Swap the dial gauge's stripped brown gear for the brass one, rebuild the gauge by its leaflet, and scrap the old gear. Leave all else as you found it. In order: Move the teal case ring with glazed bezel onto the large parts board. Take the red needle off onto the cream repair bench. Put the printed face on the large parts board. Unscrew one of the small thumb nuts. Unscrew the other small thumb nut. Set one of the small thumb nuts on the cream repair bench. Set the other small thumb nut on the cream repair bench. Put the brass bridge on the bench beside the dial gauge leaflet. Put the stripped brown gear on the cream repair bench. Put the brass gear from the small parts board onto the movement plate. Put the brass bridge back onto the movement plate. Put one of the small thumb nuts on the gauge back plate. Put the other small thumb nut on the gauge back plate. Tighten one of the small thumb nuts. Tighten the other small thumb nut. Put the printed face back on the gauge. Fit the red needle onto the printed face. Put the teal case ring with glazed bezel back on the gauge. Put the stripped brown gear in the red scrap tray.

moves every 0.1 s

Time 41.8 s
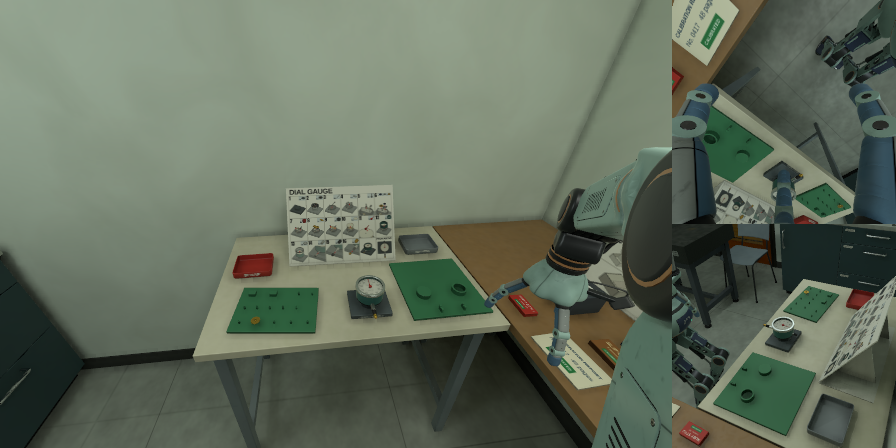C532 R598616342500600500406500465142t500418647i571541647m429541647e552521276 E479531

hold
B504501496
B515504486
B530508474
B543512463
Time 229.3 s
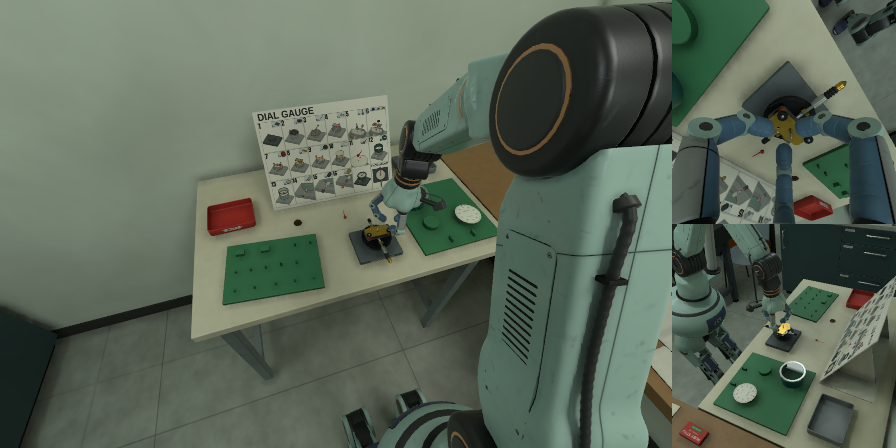C551 R532639364491600500418493444025t500480633i518511633m482510633e540523295 E483550

hold
Rt500497502i502501502m498501502
Rt500485511i513507511m487507511
Rt500463516i532518516m468519516
Rt500454512i545526511m455526511
Rt500458502i539522502m461522502
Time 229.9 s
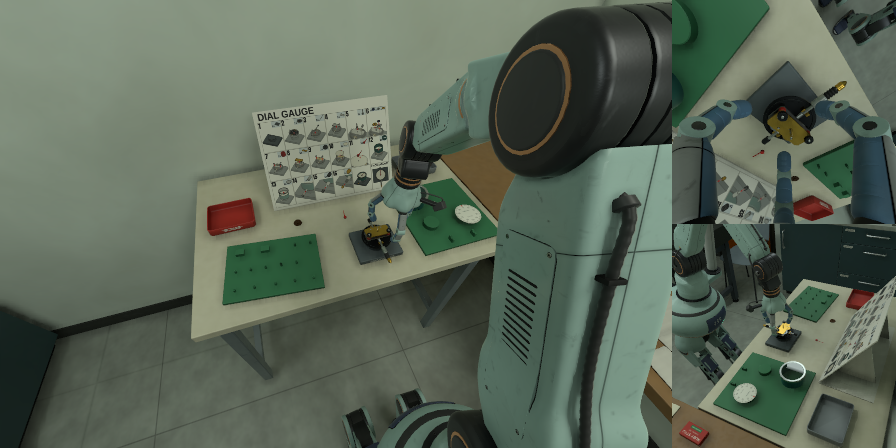C551 R533639364491600500418493444096t500444649i548528650m452528650e540523295 E483550

Rt500474497i523513497m477513497
hold
hold
hold
Rt500513500i490494500m510494500
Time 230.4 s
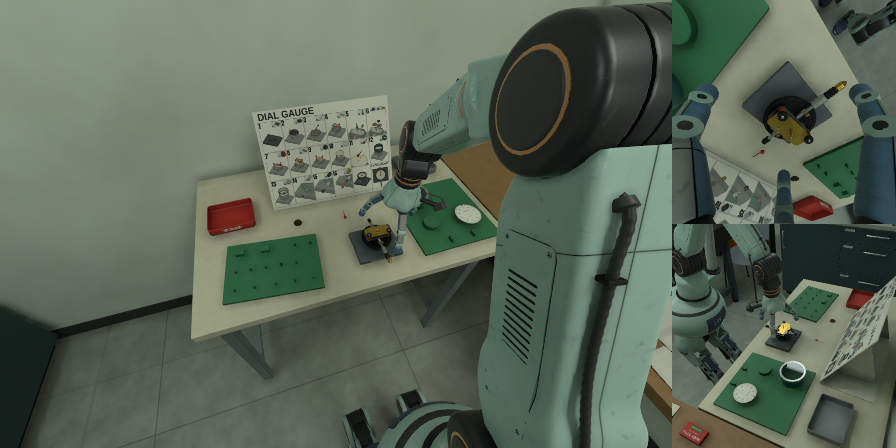C551 R533639364491600500418493444142t500418646i571541647m429541647e540523295 E483550

hold
Rt500511499i491495499m509495499
Rt500506499i491495499m508495499
Rt500505500i490495500m509495500
Rt500505500i490494500m510494500
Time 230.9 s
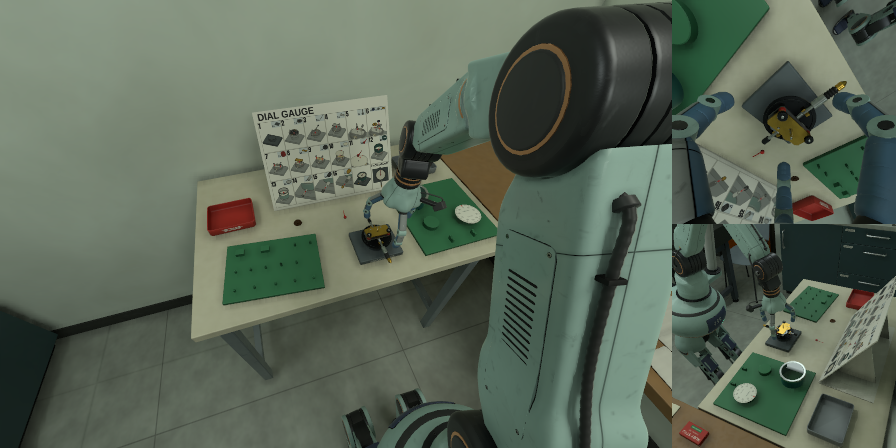C551 R533639364491600500418493444111t500435646i554531647m445532647e540523295 E483550

Rt500506500i489494500m510494500
Rt500507500i490494500m510494500
Rt500508500i490494500m510494500
Rt500508500i490494500m510494500
Rt500508500i490494500m511494500
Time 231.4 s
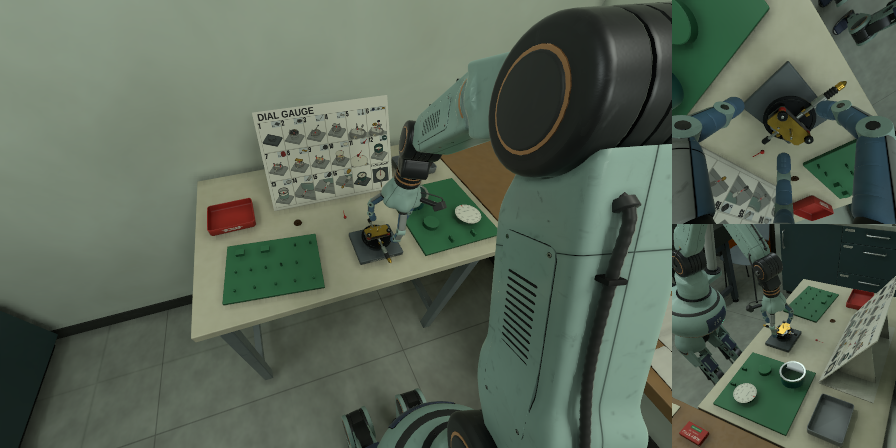C551 R533639364491600500418493444080t500446646i539522647m460523647e540523295 E483550

Rt500508500i490494500m511494500
Rt500512500i489494500m511494500
Rt500512500i489494500m511494500
Rt500512500i489494500m511494500
Rt500512500i489494500m511494500
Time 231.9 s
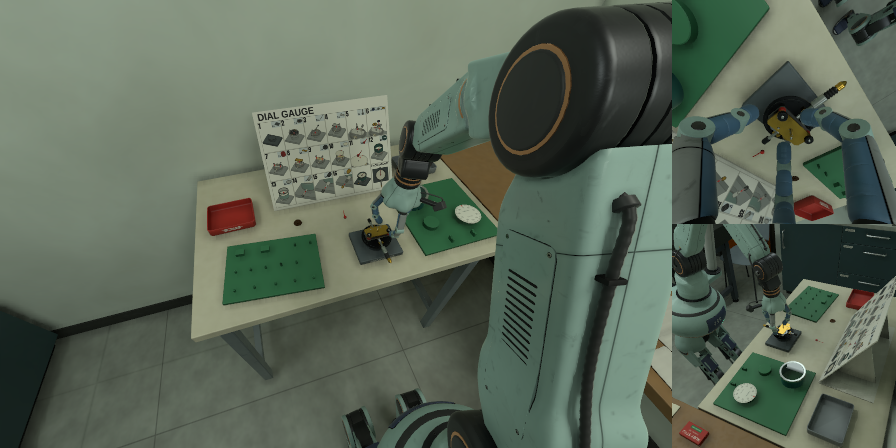C551 R533639364491600500418493444045t500463646i523513647m476514647e540523295 E483550

Rt500512500i495497500m505497500
Rt500512500i496497499m505497499
Rt500509500i499499499m501499499
Rt500504498i491495496m509495496
Rt500504500i499499500m501499500
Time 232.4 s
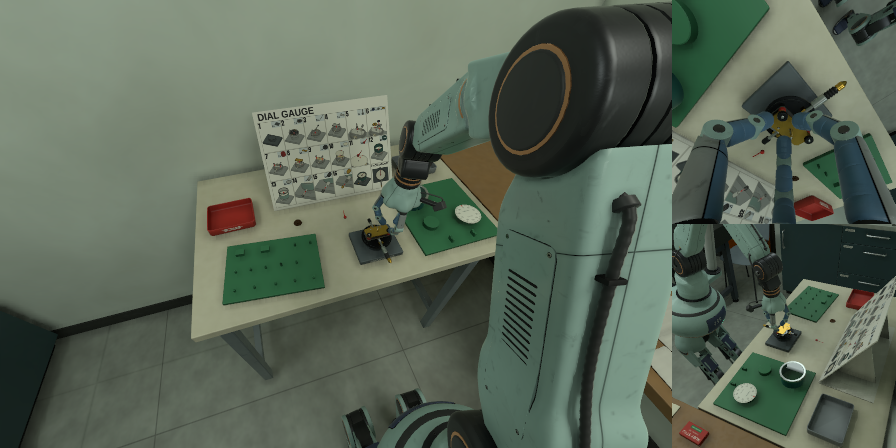C551 R533639364491600500418493444021t500479646i515509645m485509646e540523295 E483550

Rt500505498i494497497m506497497
Rt500513495i487493493m513492493
Rt500501500i499500500m501500500
Rt500504499i495497498m505497498
Rt500494504i509505505m491506505
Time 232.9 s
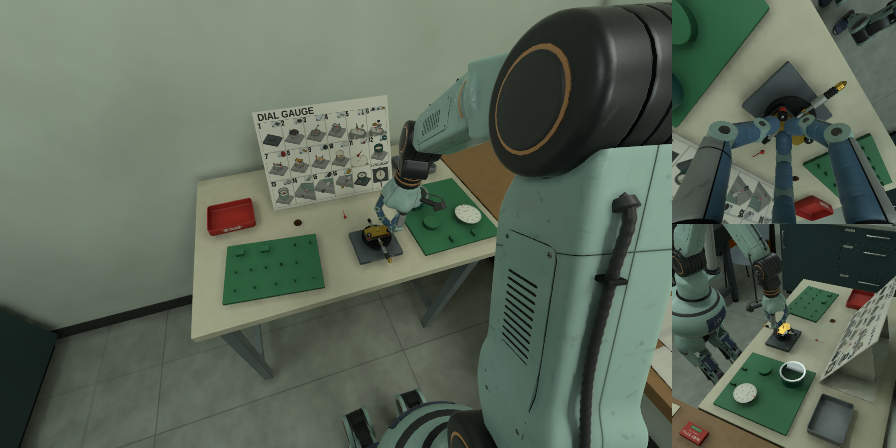C551 R533639364491600500418493444005t500486644i508505643m492504643e540523295 E483550

R500503500
R501510500
R501513501i503502501
R501511501
R500506500
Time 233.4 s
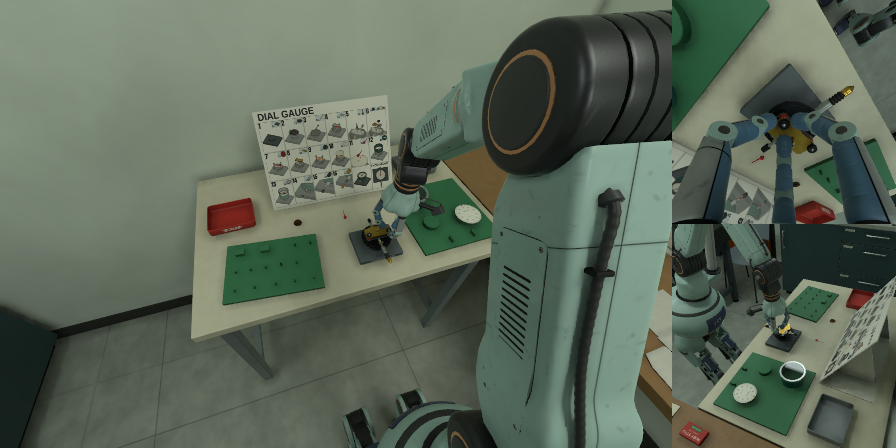C551 R533643364491600500418493444020t500482647i516509647m484509647e540525297 E483550

hold
hold
hold
Rt500506500i496498500m505497500
hold
Rt500506500i496498500m505497500
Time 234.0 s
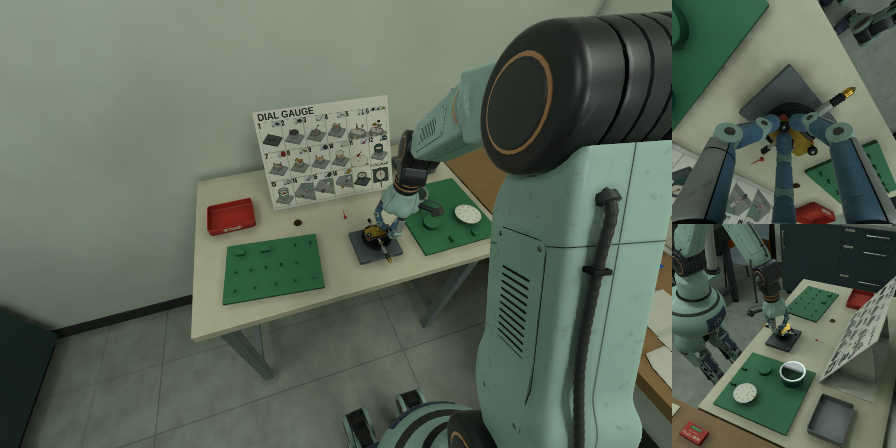C551 R533644364491600500418493444012t500487647i513507647m488507647e540525298 E483550

Rt500502500i495497500m505497500
Rt500501499m501499499
Rt500503498i498499499m503498498
Rt500507497i495497496m507496496
Rt500506498i496498497m506497497
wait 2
R500500500498524500500m505496497
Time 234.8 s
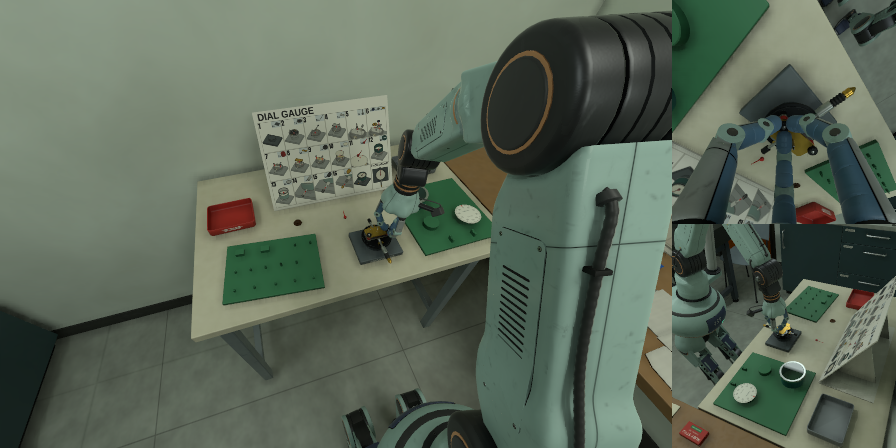C551 R533644364491600501418493444008t500488647i510506646m490506647e540525298 E483550

R500500500496549500500
R500501500495559501500t500505498i495498498
R500501500495558501500m506495497
R500501500494559500500t500506497i494498497
R500501500494559500500
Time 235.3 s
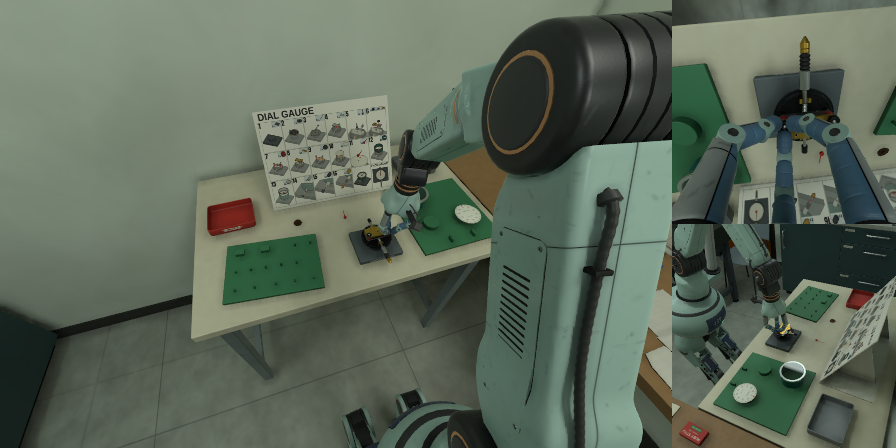C551 R533643364491600500410492542007t500489647i510505646m490506646e540525298 E483550

R500501500495559500500
R500501500495559500500
R500501500495559501500
R500501500495559501500
R500501500495558500500
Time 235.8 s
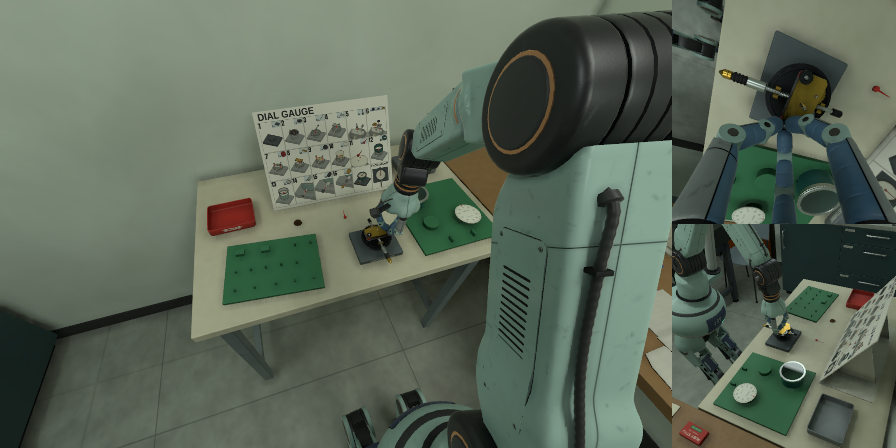C551 R533643364491600501498499600005t500490646i509505645m491506646e540525297 E483550

R500501500494558500500
R500502500495558500500
R500502500495559500500
R500502500495559500500
R500502500495559500500
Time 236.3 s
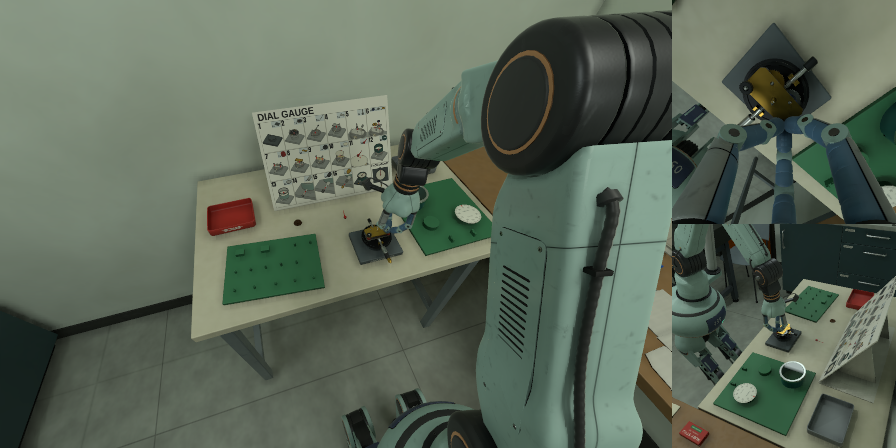C551 R533643365492600500588507546002t500492645i509504645m492505646e540525298 E483550

R500502500495559501500
R500502500495559501500
R500502500495558500500
R500502500495558500500
R500502500495558500500
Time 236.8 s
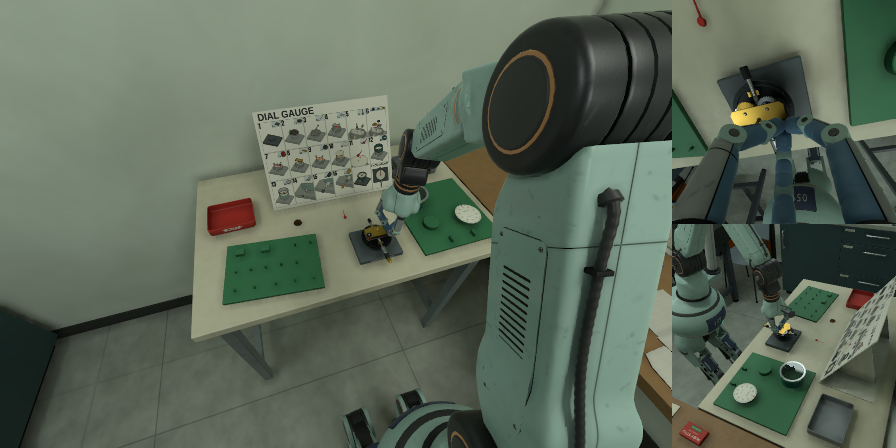C551 R533643365491600501581508441001t500492645i508504645m492504646e540525297 E483550

R500502500495552500500i497499499m505498498
R500501500499510500500t500499500i499500500m502499499
R500500500503465500500t500494501i503503501m497502500
R500499500505444500500t500491502i506504502m493504501
R500498501505441500500i507504502
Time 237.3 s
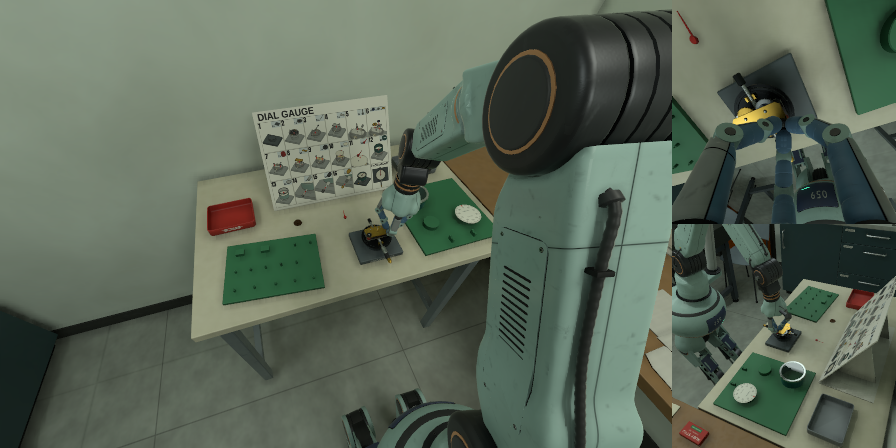C551 R533643364491600501583508445009t500487646i510506646m490506646e540525297 E483550

R500498500505441499500m495503501
R500499500505441499500t500499500
R500499500505441500500
R500500500505440500500
R501500500505440500500
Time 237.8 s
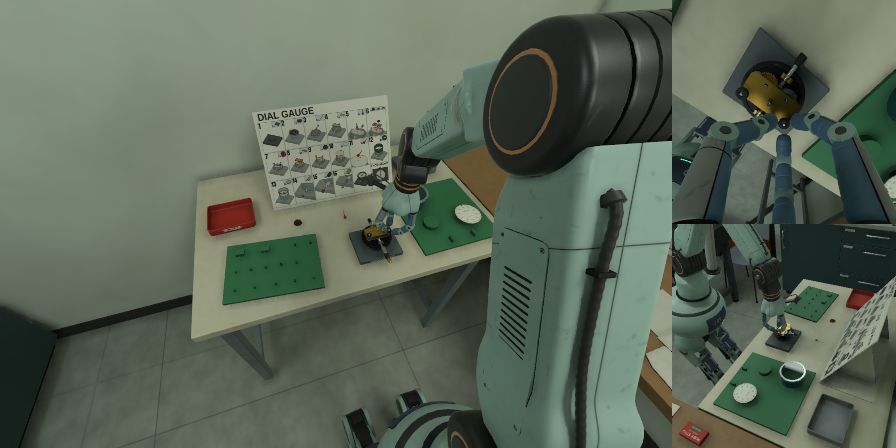C551 R533642364492600500585507552018t500483647i515509647m485508647e540525297 E483550

R500500500505441500500
R500500500505441500500
R500500500505441500500
R500500500505441500500
R500500500505441500500
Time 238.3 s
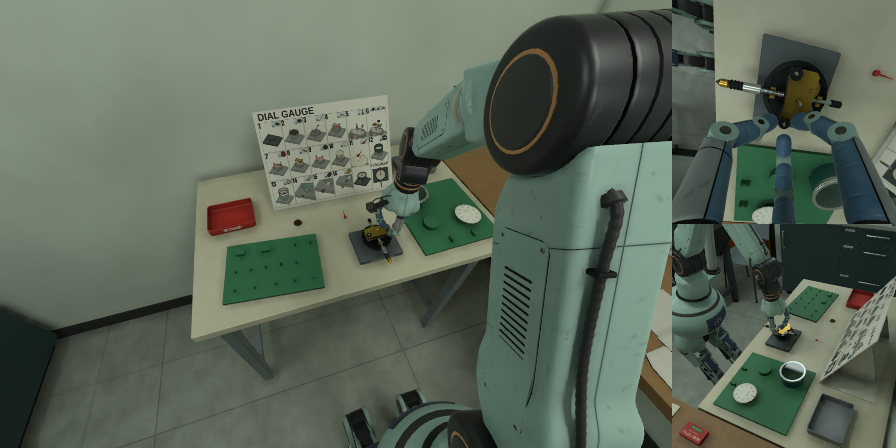C551 R533642364491600500492499600018t500483647i515509647m485508647e540525297 E483550

R500500500505441500500
R500500500505442499500
R500501500505441499500
R500502500505440500500
R500503500505441500500
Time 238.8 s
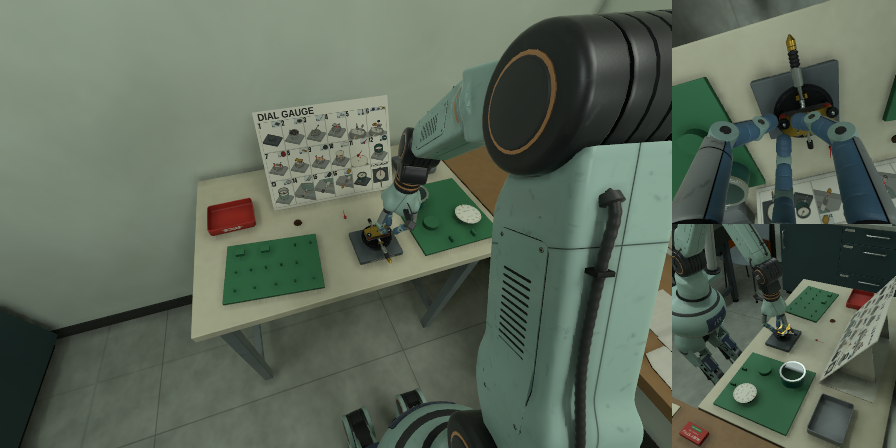C551 R533643364491600500407492536018t500483647i515509647m485508647e540525297 E483550

R500503500505441500500
R500502500505441500500
R500502500506441500500t500505500i495497500m504498500
R500501500506442500500
R500500500505445500500t500505500i495497500m505498500
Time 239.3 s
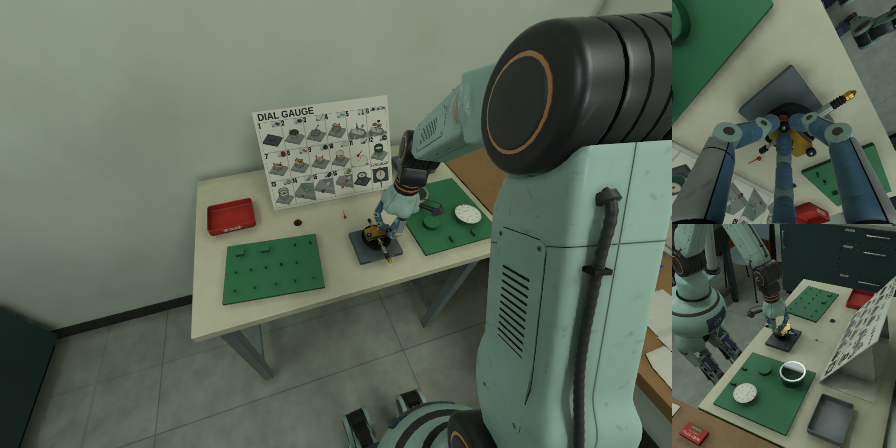C551 R533644364491600501427494432012t500487647i512507647m487507647e540525298 E483550

R500500500503466500500t500501500i495497500m505497500
R500501500501487500500t500502499i498499499m502499499
Rt500505497i494497496m506497496
Rt500507497i493496496m507497496
R500500500500505500500i494496496
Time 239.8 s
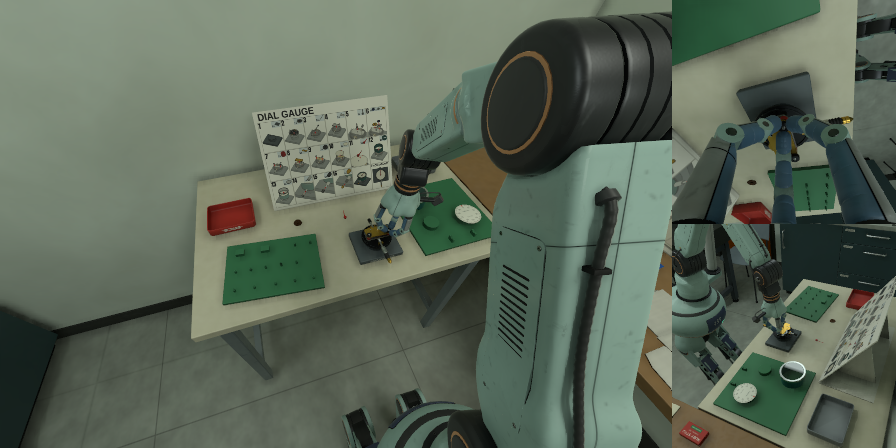C551 R533644364491600500451496413008t500488647i510506647m489506646e540525298 E483550

R500500500498525500500
R499501500496547500500t500504498i495497497m505498497
R499501500495557500500i496498498m504497498
R500501500494559500500i495499498
R500501500494559500500t500504498i494499498m504496498
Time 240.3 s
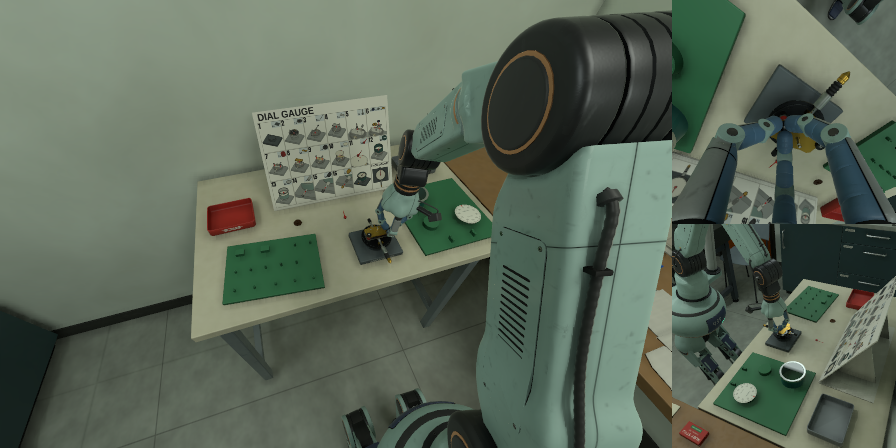C551 R533643364491600500404492475006t500489646i510504646m490507646e540525298 E483550

R500501501495560500500m504495497
R500501501495558500500
R500501501495559500500
R500501501495560500500i493499497m503496498
R500501500495560500500
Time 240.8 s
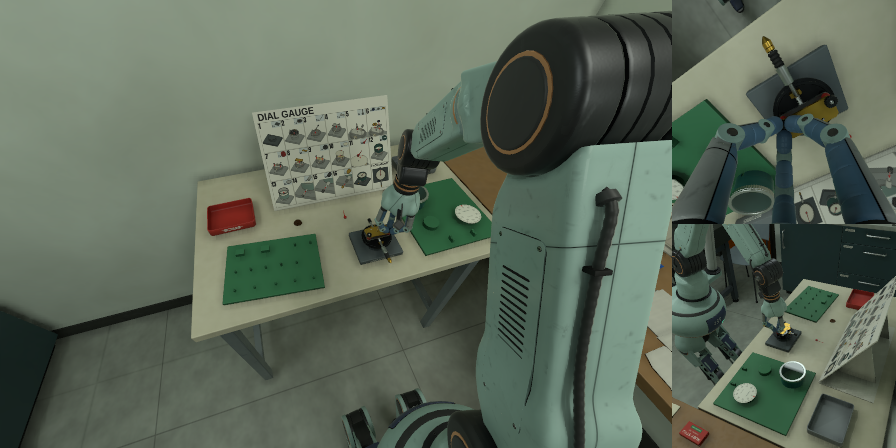C551 R533643365492600500436494577004t500490646i509504646m491505645e540525298 E483550

R500501500495558501500
R500502500495559501500
R501502500495559500500i496499498
R501502500495560500500
R501502500495559500500
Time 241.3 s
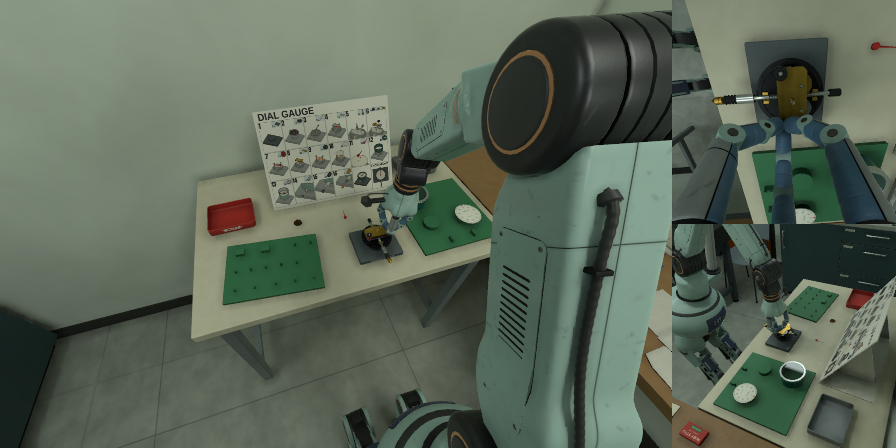C551 R533643365491600501540503592002t500491645i508504645m492504645e540525297 E483550

R501502500494560500500i496498498m504499499
R500502500494558501500
R500502500495559500500
R500503499495559500500
R500502499495560500500
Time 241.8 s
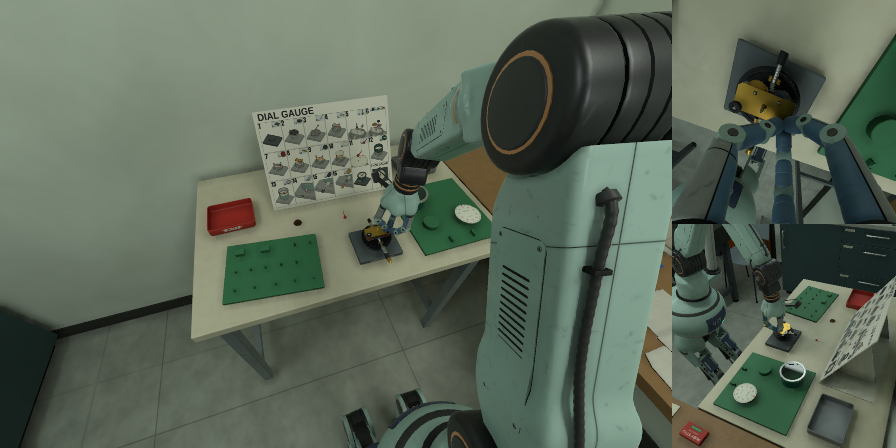C551 R533643365491600501600509504002t500491645i508503645m492504645e540525298 E483550

R500502500495559500500
R500502500494559500500
R500502500495559501500
R500502500496551500500
R500501499499510500500t500499500i498501499m501500499
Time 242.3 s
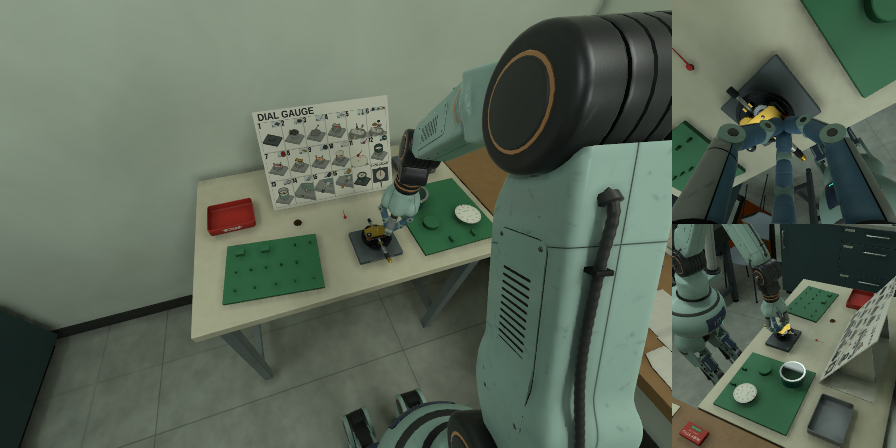C551 R533643365491600501551505414002t500491645i508503645m492505645e540525298 E483550

R499500500503465500500t500495501i503504501m497502500
R500499500504445500500t500492501i506505501m493504501
R500498500505441499500t500493501i507505502m493504502
R500498500505442500500
R500498500505441500500i502501501
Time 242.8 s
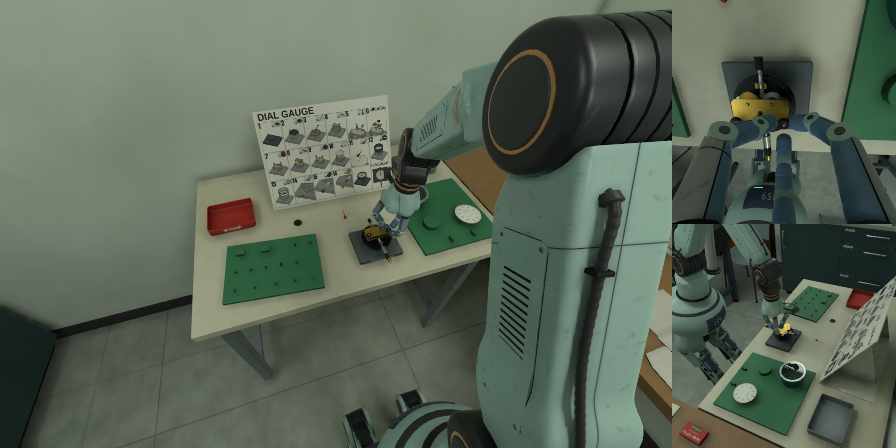C551 R533642364491600500599509486017t500483646i514508646m486508646e540525297 E483550

R500499500505440500500
R500500500505441500500
R500500500505442500500
R500500500505441500500
R500500500505441500500
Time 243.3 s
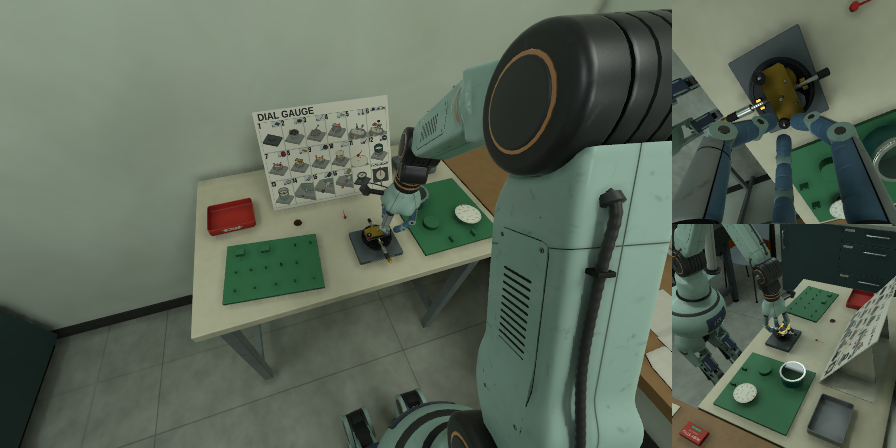C551 R533642364491600500555505584018t500483646i515508647m485508647e540525297 E483550

R500500500505442500500
R500500500505440500500
R500500500505440500500
R500500500505442500500
R501501500505442500500
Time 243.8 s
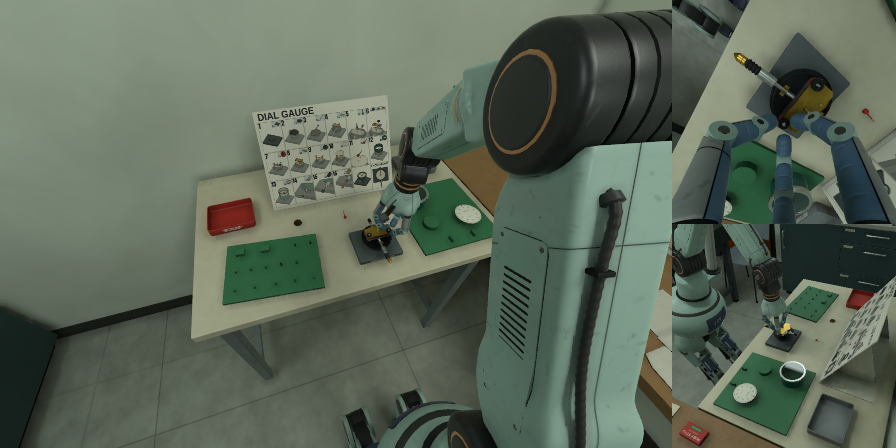C551 R533642364491600500450495587018t500483646i515508647m485508647e540525297 E483550

R501501500506440500500
R500502500506441500500
R500502500505441499500
R500503500505442499500
R500502500505441500500
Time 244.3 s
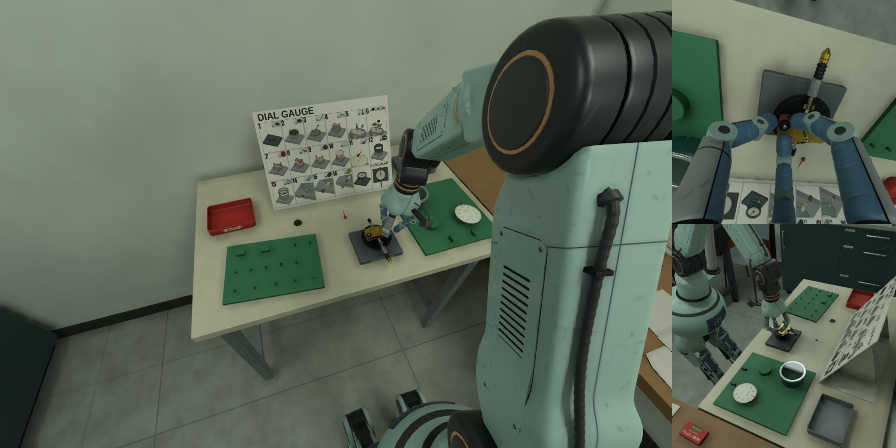C551 R533643364491600500401491492018t500483646i515508647m485508647e540525297 E483550

R500502500505442500500t500504500i495497500m504498500
R500501500506441500500
R500500500505445500500t500504501i495497500m505497500
R500500500503466499500t500504500i495497499m505497499
Rt500505500i499499499m501500499
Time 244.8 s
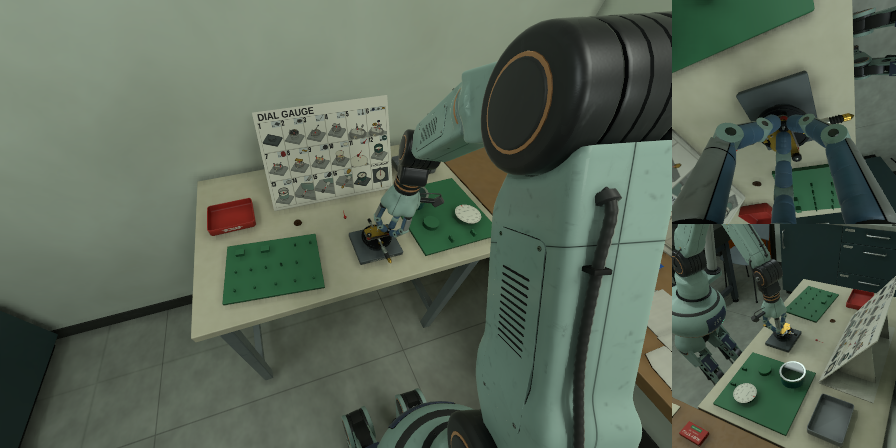C551 R533644364491600500450496414009t500487647i510506647m488506647e540525298 E483550

R500500500500498500500t500503499i496497498m505498498
Rt500505497i492495496m508496496
Rt500504497i493496496m507497497
R500501500500505500500t500503498i495497497m505498498
R500501500498525500500i495497497m506498497
